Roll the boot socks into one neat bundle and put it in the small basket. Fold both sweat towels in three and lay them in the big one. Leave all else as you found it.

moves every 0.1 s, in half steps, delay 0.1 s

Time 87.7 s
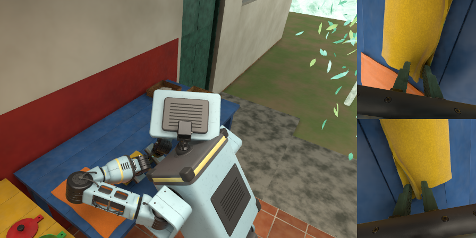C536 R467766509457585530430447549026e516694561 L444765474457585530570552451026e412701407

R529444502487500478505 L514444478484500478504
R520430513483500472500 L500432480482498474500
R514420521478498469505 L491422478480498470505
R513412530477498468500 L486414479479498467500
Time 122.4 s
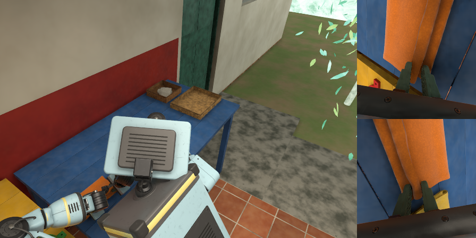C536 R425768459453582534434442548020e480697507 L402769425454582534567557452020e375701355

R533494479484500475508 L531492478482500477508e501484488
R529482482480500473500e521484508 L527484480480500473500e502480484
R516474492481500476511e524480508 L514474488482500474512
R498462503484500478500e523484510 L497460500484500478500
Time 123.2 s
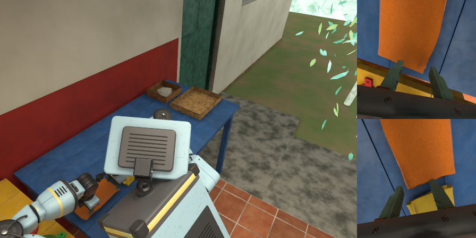C536 R427755458480597514421476557051e487692509 L403756424481597514579524443051e376694349

hold
R500500500 L500500500500500500500
hold
R500504500 L500504500
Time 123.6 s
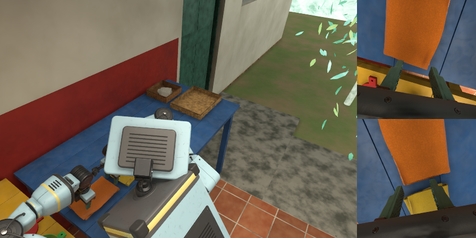C536 R426752459483598512421480557051e488691509 L402753424484598512579520442051e376694349

R502526497 L504526501
R504550495500498500500 L509550502500498500500
R503564492 L512562501
R502564494500498500500 L510562500500498500500
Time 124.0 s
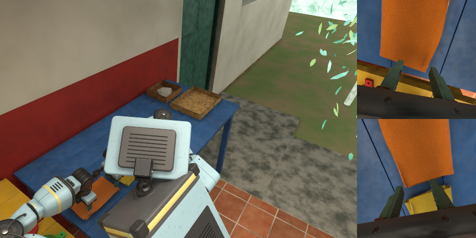C536 R426760459483598512420480557051e486696510 L403760425484598512580520443051e375698351

R505562494 L512560501500498500500
R504556495502498501487e487522498 L510556503502498501487e498522519
R497536500504498505500 L502534507504498505500
R491512506507500510477 L494510508507500510474
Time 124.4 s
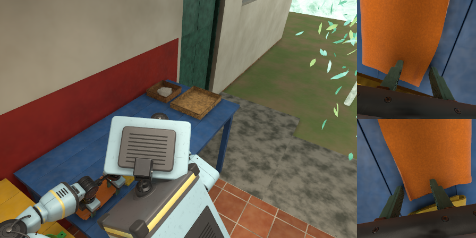C536 R427772458483598512420479555041e483701510 L405772425483598512580521444044e375703355

R488500509510500517500 L488498509511500516500
R488500509514500521490 L487500508514500521490
R488500509518500526500 L487502508518500526500
R490500507518500526497 L490502507518500526497
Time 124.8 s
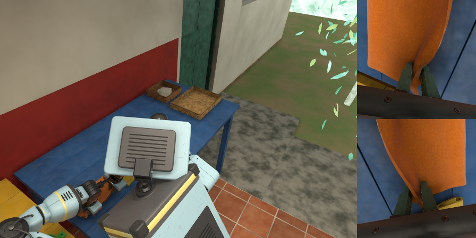C536 R425773459470593521424463553016e482700509 L403773427470593521577536447015e375702356

R494500505512500517500 L494500505511500518500
hold
hold
R502502501500500500493 L500500500500500500494
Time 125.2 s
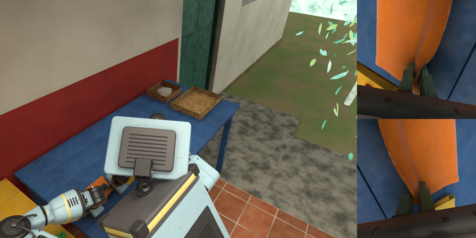C536 R423772460460588527428452550013e481700508 L402772428460588527572548450012e376702357

R502502501500500500493 L500500500500500500494
hold
hold
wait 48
R491474506 L491478506
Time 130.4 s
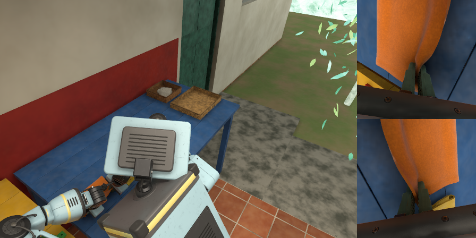C536 R424773460460588527428452550008e482700509 L402772428460588527572548450007e375702357

R482448511502500501500e514466498 L482452511502500501500
R479434514502500504500e518458496 L478438513
R479434514 L476434515502500501500
R474430518 L474428518500500503500
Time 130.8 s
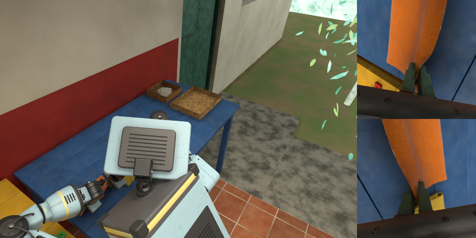C536 R420762462459587528428451549008e485693508 L398762430460587528572549450007e376696353

R472426521502500501500 L474424518e511460486
R470420520 L471420518e512462487
R468416519e511480496 L471414518e511464486
R467414521e504492498 L468414519e510472493
